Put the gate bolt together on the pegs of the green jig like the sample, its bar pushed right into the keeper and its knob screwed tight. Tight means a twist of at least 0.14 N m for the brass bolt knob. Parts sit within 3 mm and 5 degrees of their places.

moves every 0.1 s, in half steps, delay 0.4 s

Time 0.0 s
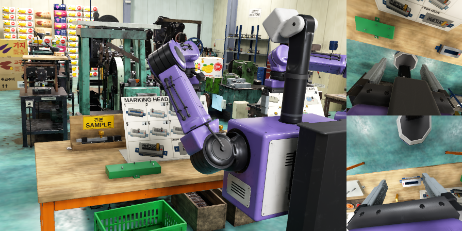C513 R604573590500600500409500459094e682530561 L514574588500600500591500542094e495522507

hold
L489500496
L470500493
L441498486
L407498477
L383498469e445516461
L372500460e440522453
L369502453e439524447
L369502447e442526445
L372500440
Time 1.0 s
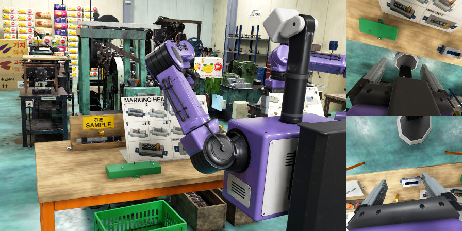C513 R604573590500600500409500459094e682530561 L507574587500600500591500541094e492522504

L375500432
L380500425
L387502417e453530427
L392502411e455534422
L398502401e458540418
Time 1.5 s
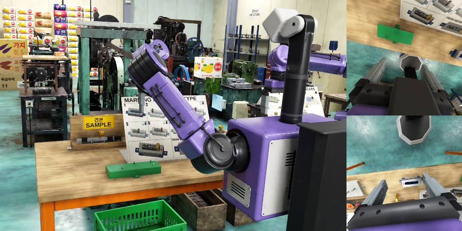C513 R604573590500600500409500459094e682530561 L483574578500600500591500541094e481527494

L408502400e464540417
L421502404e465550423
L438500419e467550438
L455500438e472546456
L471500462
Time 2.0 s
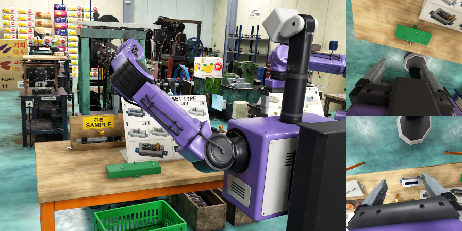C513 R604573590500600500409500459094e682530561 L459574560500600501591499541094e471534476

hold
hold
hold
hold
hold
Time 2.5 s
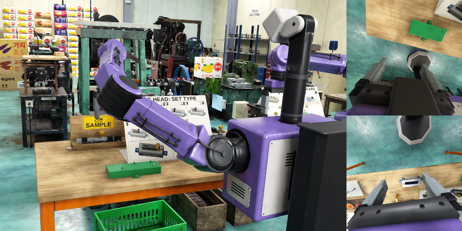C513 R604573590500600500409500459094e682530561 L449574547500600501591500541094e466541468

R500498500 L500498500
R500490500e500490500 L500490500e500492500
R500474500e500474500 L500474500e500476500
R500456500e500456500 L500454500e500458500
R500438498e500442498 L500438498e502442502
R500428498e497436496 L500428498e504434501
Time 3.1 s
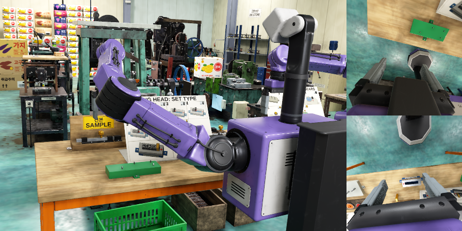C513 R604573590500600500409500459094e682530561 L448574546500600500591500542094e466542467

R500430500e497436496 L500430500e504434501
R500436500e500438498 L500436500e502438502
R502442502e500440500 L500442500e500442500
R500442500e500442500 L500442500e500442500
R500444500e502444502 L500446500e498444498
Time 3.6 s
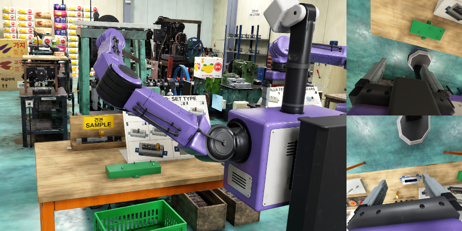C513 R604564590500600500409500459094e682522561 L448565546500600500591500542094e466534468

R500454500e503448506 L502454500e495450497
hold
hold
R500496500 L500496500
hold
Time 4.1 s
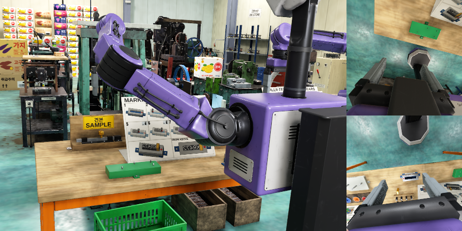C513 R604552590500600500409500459094e681511561 L448553546500600500591500542094e466523468

hold
hold
hold
B506500504
B517500510
B530500518
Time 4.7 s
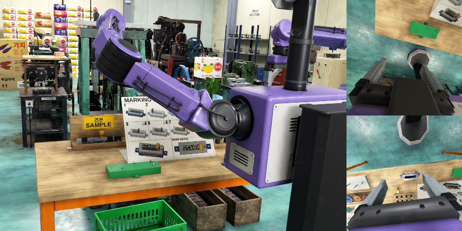C513 R604550590500600500409500459094e682506561 L448551546500600500591500542094e466518467

B541501524
L493506509 B552501531
B560502535
B566502538
L498500498 B569503541
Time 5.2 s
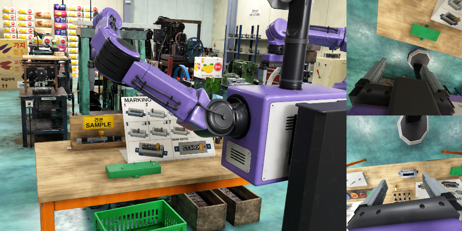C513 R598549597499600501410500456094e677506569 L444550548500600500590500544094e464518470

B570503541
R496500501 B568503540
B565502536
B559502533
L502498498 B550501528
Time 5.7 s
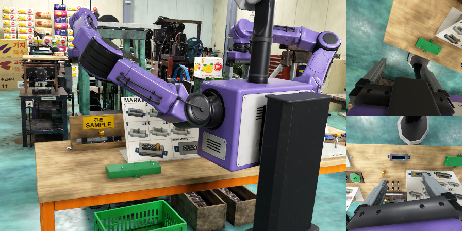C513 R567550626500600500417500444094e652506606 L421551556500600500583500556094e452519481

B539501523
B527501515
R509498494 L508496497 B514500509
hold
L508496497
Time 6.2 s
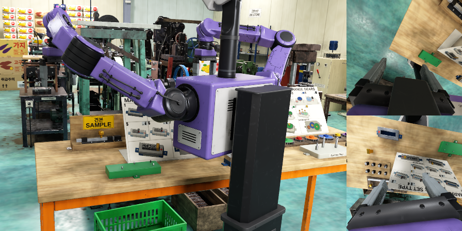C513 R536550649500600500424500435094e621506640 L399551563500600500576500565094e439519490

hold
hold
hold
hold
hold
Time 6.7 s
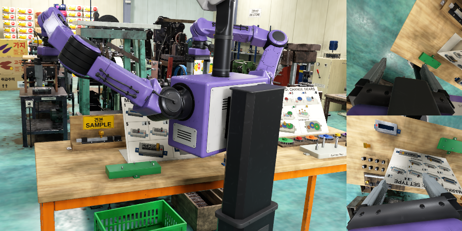C513 R531550651500600500426500433094e614506647 L396551563500600500574500567094e436518493

hold
R511504518500492500460e505520517
R517510542500480500460e512544535
R529522576500462500460e518578558
R540532607500446500500e521602565
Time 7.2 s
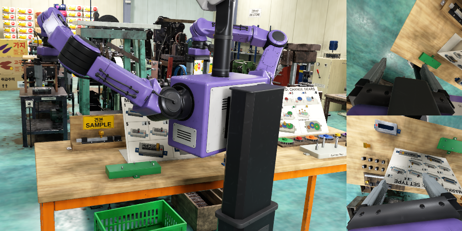C513 R531550652500600500426500433094e614506647 L396551563500600500574500567094e436518493

R549542626500430500500e524608561
R555550633500418500500e524602547
R555556633502408500500e524588533
R554562631502402500500e522574521
R552568627502396500500e517564515
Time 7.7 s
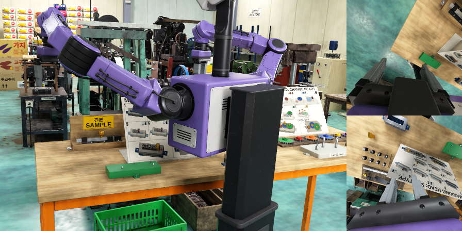C513 R536554665499600500444499417039e617520657 L396551563500600500574500567094e436518493

R551572625502392500500e512562514
R549578622502388500500
R548584618502386500500
R547592614502384500500
R545598610502384500500
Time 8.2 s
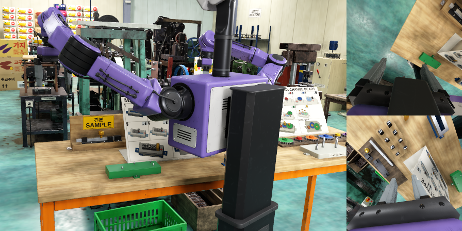C513 R545564688499600499498499400039e620532661 L396551563500600500574500567094e436518493

R544604606502384502500
R543606602502386502500
R543608602504390501500
R543610600504394501500
R539612599504398501500
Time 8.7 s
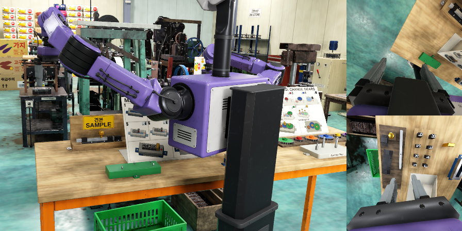C513 R553581710500600498566499425039e621542663 L396551563500600500574500567094e436518493

R534614596502404502500
R531616590502412502500
R528612583504422501500
R523602565504440501500
R516584548504458501500e464534516
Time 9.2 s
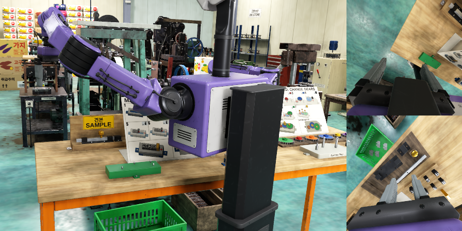C513 R561601729500600498599500486039e617547666 L396551563500600500574500567094e436518493

R509562529504474501500
R503544516
R501532508
R499526504
R498518502500500500500
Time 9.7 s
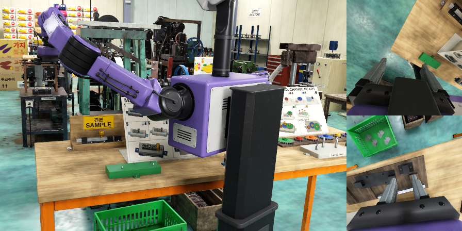C513 R566621742500600499596500529039e608552670 L396551563500600500574500567094e436518493

hold
hold
hold
hold
R502506502
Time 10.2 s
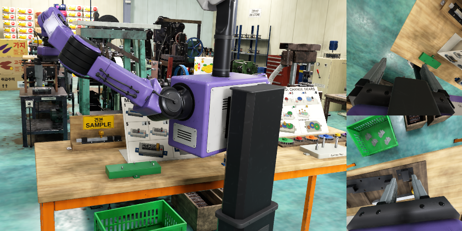C513 R566627744500600500595500533039e606555671 L396551563500600500574500567094e436518493

R502514502
R505526503
R505532503502498500500
R504534501
R502528502
R502520502500500500500
R500514502
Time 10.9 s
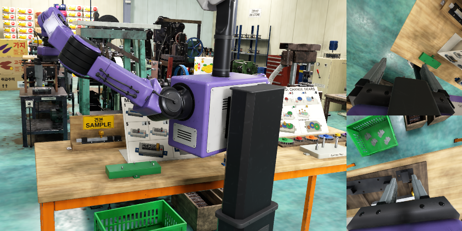C513 R567629744500600499595500533039e605556672 L396551563500600500574500567094e436518493

R500510500
hold
hold
hold
hold
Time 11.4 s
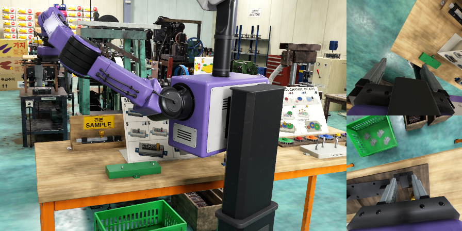C513 R567634744500600500594500533039e604557672 L396551563500600500574500567094e436518493

R500500500500500500460
hold
hold
hold
R500486500
R500464500
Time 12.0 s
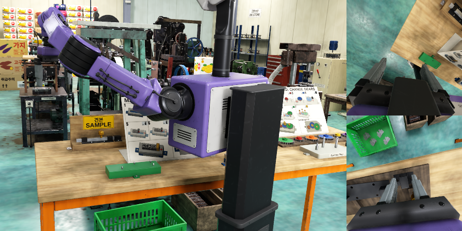C513 R567635744500600500594500533021e604558672 L396551563500600500574500567094e436518493

R500430500500496500500
R498396498500492500500
R497368496500486500500
R499352494500482500500e519460493
R496346487500480500500e521464490
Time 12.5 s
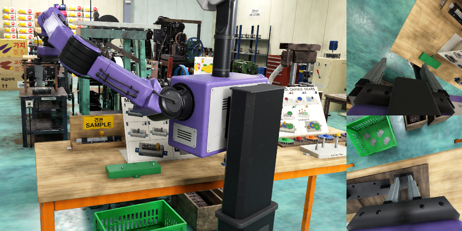C513 R567632744500600500594500533020e604557672 L396551563500600500574500567094e436518493

R490348475500478500500
R477354457500478500500
R465364435498476498500
R456372416498474498500
R449380403498472498500
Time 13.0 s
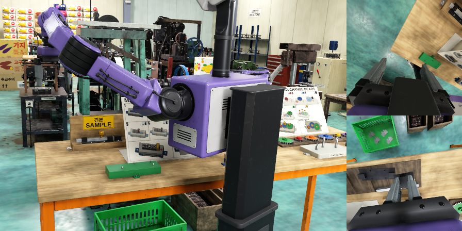C513 R566605743500600501590500543020e609549670 L396551563500600500574500567094e436518493

R446386397498472500500
R444392396498470500500
R442398394498470500500
R439404390500470498500
R439410389500468498500
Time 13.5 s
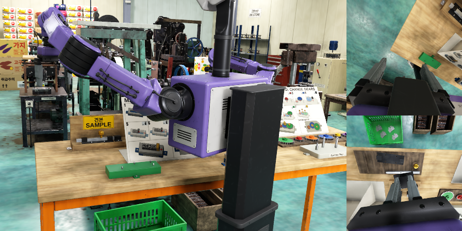C513 R559582730500600501583500556020e613544668 L396551563500600500574500567094e436518493

R436416385500468498500
R436424381498468498500e481462497
R432430373498466500500e479460495
R431438367498466500500e475458496
R428446362498466500500
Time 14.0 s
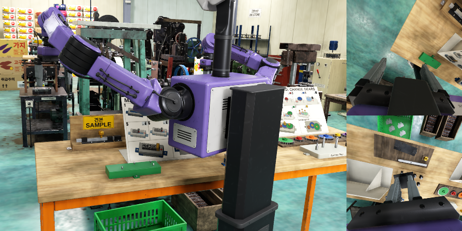C513 R548564710500600501570499571020e615537665 L396551563500600500574500567094e436518493

R426456360498466500500
R426468358498466498500
R424482359498466498500
R423494357500466500500
R424508359498466500500e438472504
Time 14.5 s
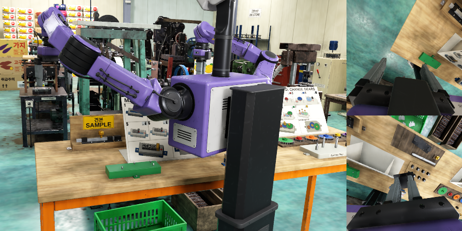C513 R536551686500600501553499585020e611529664 L396551563500600500574500567094e436518493

R424522361498466500500e430480506
R422534363498466500500e420486509
R423544367498466500500
R427554368498466500500
R434564369498466500500
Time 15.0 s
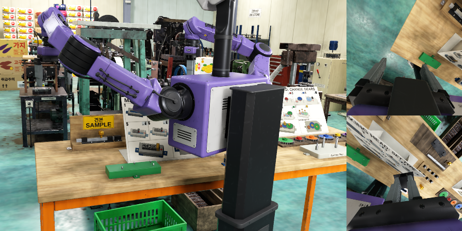C513 R522549659501600501533499594020e602521664 L396551563500600500574500567094e436518493

R438572372498468502500
R439578378498468502500
R440586384498468502500e394522499
R443590388498470502500e388530494
R443598390498470502500
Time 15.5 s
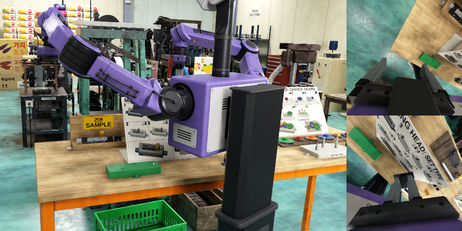C513 R508558635501600501512499599020e586518664 L396551563500600500574500567094e436518493

R445604391498472500500
R446610393498472500500
R444612396496472501500
R447618401496474503500e389570466
R453624411496474503500e399578464
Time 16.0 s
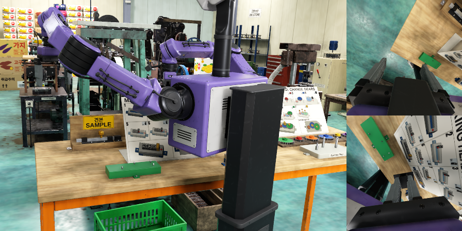C513 R496577611501600501490499599020e562523663 L396551563500600500574500567094e436518493

R464634429498476502500e416588471
R476642451498478502500e438596482
R485638472498482502500
R493622485498486502500
R496590490498490502500
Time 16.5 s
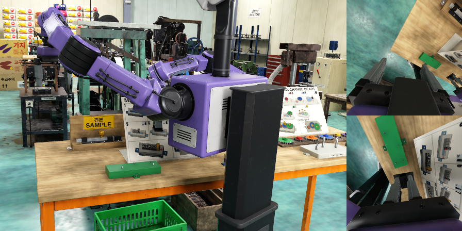C513 R487599594501600501473500596020e541535656 L396551563500600500574500567094e436518493

R499554494
R499526496
hold
hold
hold
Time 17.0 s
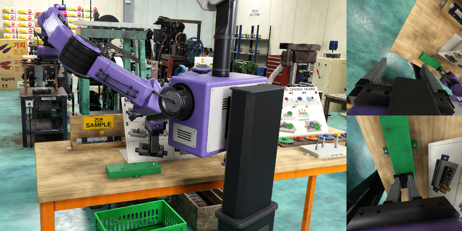C513 R485620590501600500465500593020e536547655 L396551563500600500574500567094e436518493

hold
R500508502
R499516504
R499524504
R499522504
R498516502
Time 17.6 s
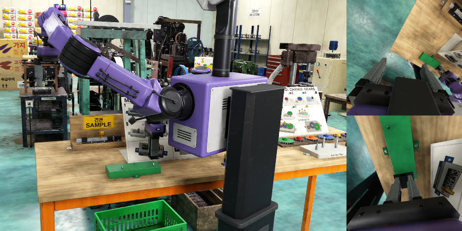C513 R485622590500600500464500593020e535549655 L396551563500600500574500567094e436518493

hold
hold
hold
R502500500
hold
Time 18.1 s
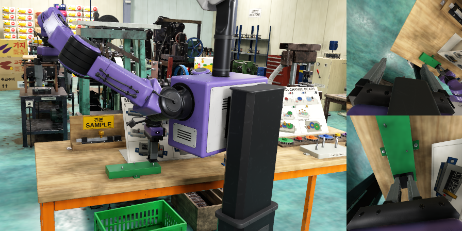C513 R484625591500600500464500593020e535551655 L396551563500600500574500567094e436518493

hold
R500500500
R498502502500500502500e505510505
R498506502
R500510502
R500512500
R500512500
R500514500
R500514500
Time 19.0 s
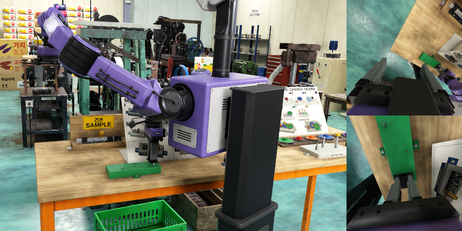C513 R484626591500600500464500593020e535552655 L396551563500600500574500567094e436519493

R500514500
R500512500
hold
hold
hold
